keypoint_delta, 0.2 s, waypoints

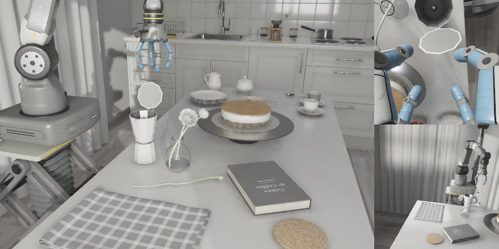R -102 204 1054, -1 100 0, -28 0 96, 71, tips 0 -46 123, 38 0 123, 0 38 123, -38 0 123. Camera 501, 0 36 93, 100 0 0

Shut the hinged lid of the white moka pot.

R492519502507500516493500484t500511500i496500500m500496500r504500500
